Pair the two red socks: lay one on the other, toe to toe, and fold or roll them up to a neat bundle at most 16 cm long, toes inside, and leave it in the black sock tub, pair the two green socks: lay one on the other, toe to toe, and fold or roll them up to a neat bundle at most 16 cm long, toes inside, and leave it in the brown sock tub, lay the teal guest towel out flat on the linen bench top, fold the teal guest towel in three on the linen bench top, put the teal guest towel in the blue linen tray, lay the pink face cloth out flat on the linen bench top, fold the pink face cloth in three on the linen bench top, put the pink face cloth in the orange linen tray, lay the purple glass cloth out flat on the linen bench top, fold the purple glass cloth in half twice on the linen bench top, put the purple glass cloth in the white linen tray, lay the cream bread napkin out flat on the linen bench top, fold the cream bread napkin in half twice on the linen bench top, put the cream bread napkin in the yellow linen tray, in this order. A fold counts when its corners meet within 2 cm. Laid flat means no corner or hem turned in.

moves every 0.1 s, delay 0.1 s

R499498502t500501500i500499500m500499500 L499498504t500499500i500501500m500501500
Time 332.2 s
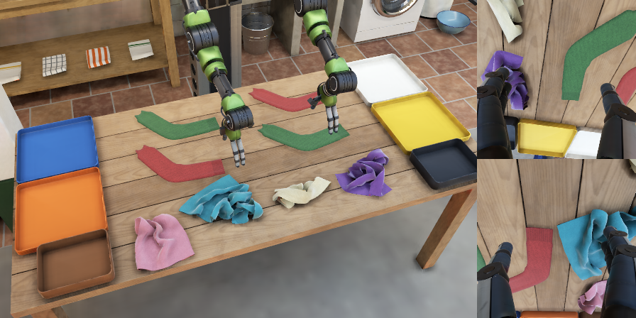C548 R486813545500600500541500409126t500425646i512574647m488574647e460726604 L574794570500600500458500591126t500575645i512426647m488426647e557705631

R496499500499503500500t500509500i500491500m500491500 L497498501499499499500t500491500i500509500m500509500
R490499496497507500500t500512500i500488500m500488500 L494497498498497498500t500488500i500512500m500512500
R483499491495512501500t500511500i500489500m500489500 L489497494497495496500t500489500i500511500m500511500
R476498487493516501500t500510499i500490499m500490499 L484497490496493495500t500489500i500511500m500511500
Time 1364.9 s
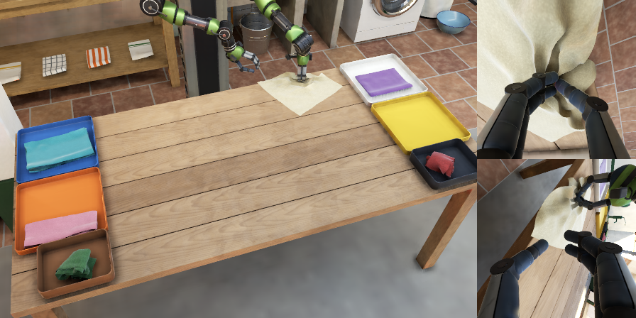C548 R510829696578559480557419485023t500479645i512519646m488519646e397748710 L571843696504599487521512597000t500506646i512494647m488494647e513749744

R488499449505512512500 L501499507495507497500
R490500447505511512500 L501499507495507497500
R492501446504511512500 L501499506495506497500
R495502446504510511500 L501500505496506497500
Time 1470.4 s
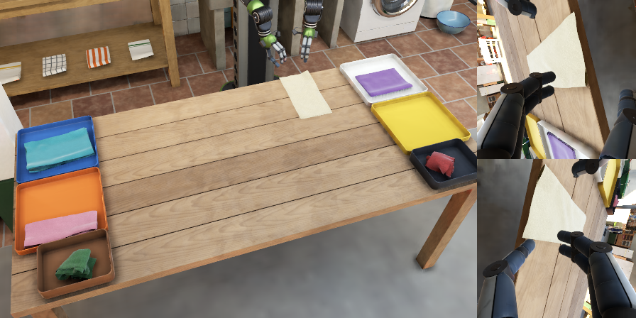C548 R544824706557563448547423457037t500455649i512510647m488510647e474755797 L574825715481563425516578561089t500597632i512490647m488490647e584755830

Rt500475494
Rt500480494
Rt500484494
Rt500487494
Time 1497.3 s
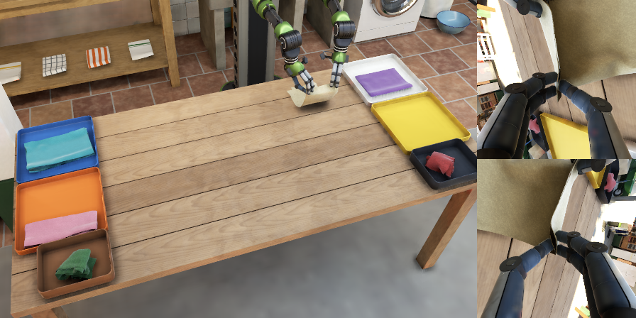C548 R569813634556567451551426455000t500489645i512506647m488504647e509738728 L598811644483568428515574566000t500509645i512494647m488496647e593740756

hold
hold
R496502507 L499502507
R495506513 L497506513
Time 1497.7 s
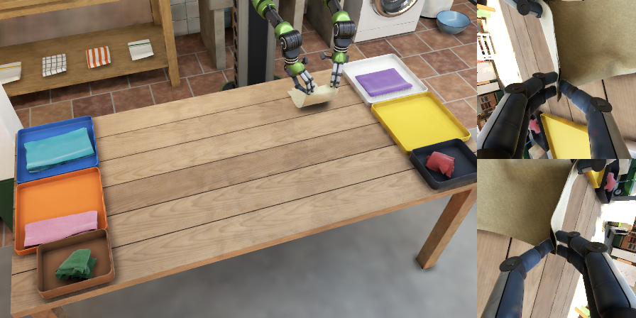C548 R569813634555568451551426455000t500489645i512506647m488504647e509737728 L598811644483568428515574566000t500509645i512494647m488496647e593740756

R492511521 L494512522
R490515527 L492515528
R489517531501500501500 L491518533501500499500
R489519533 L491520534
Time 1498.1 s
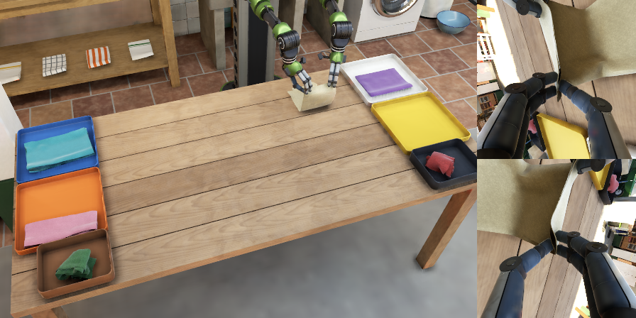C548 R567816640555568451551426455000t500489645i512506647m488504647e507743733 L596815650483568429515573566000t500509645i512494647m488496647e592745761

R489520532501500501500 L491521533502500499500
R489521532501500502500 L491522533
R489522532502500502500 L490522532503500500500
R490523532502500503500 L490522532503500499500
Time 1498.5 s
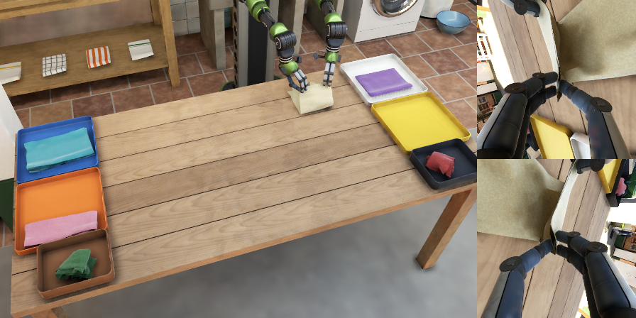C548 R563823650554569452552428454000t500489645i512506647m488504647e503751742 L593822660484569430516572568000t500509645i512494647m488496647e590752770

R490523532502500503500 L490522532503500499500
R490523531502500503500 L491523531503500499500
R490522529502500502500 L492522529503500499500
R491520526502500502500 L493520526503500499500
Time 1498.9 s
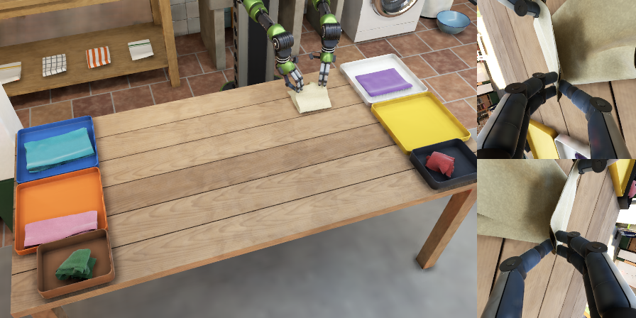C548 R560830659552572454554430452000t500489645i512506647m488504647e501756750 L590829669484572432516570570000t500509645i512494647m488496647e588757778

R492517521502500502500 L495517522503500499500
R494513516 L496513517
R496508511
R497504506500500501500
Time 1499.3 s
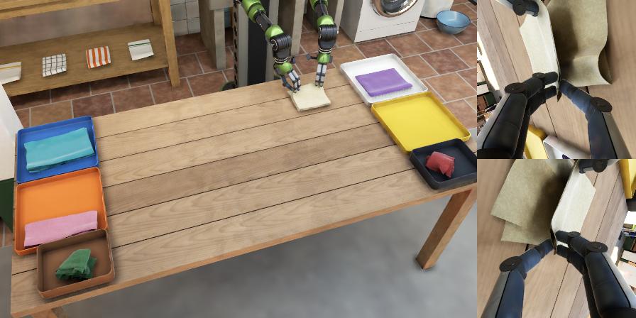C548 R558836666551574456555432451000t500489645i512506648m488504647e499758754 L588835675485574434517567572000t500509645i512494647m488496647e587759783

hold
L500500503
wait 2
R499499505500501500500 L501497504500501500500
R500499509499502499500 L502494507499502500500
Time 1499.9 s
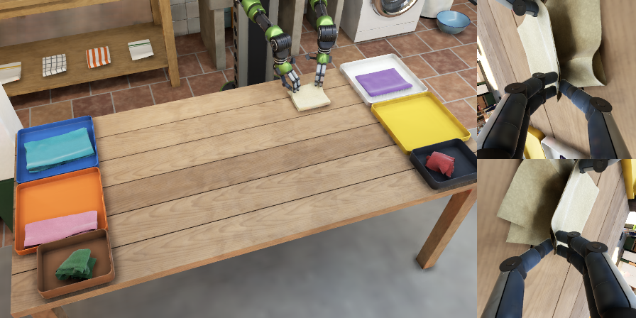C548 R558837666551574456555433451000t500489645i512506647m488504647e498759755 L588836676485574434517567572000t500509645i512494647m488496647e587760784

R500499514498504498500 L503492510498504501500
R501499518497505498500 L504491513497505501500
R501498521497505498500 L504492515496506501500
R502499522497506497500 L505494516496506501500
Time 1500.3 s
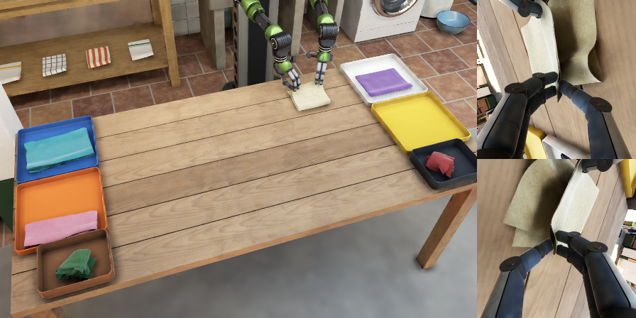C548 R559837670550572453552431450000t500489645i512506647m488504647e497761759 L588834678482573434519569570000t500509645i512494647m488496647e587761787

R501501523497506497500 L505497516496506501500
R502502522497506497500 L504499516496506501500
R501503521497505498500 L504499514496505501500
R501503519497505498500 L504500513497505501500
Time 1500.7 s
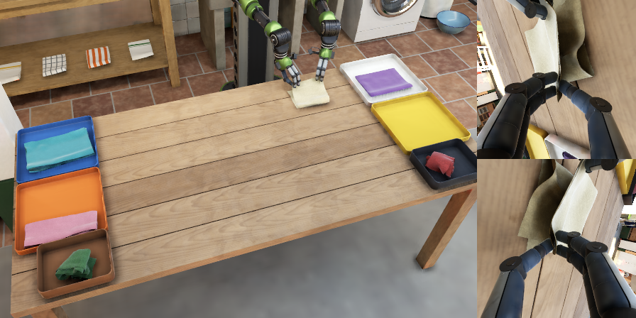C548 R559837676549569447547428449000t500489645i512506647m488504647e494764767 L590833683477570432522572566000t500509645i512494647m488496647e587764793

R501502516498504498500 L503499511497504501500
R500502513499503499500 L502500509498504500500
L502499507
R499501505499501500500
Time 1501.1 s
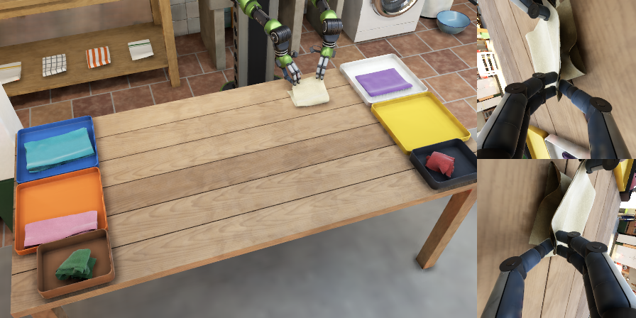C548 R560837681548567444543426449000t500489645i512506647m488504647e492765772 L590833686473567431525574563000t500509645i512494647m488496647e588765798

L501499502
hold
hold
hold
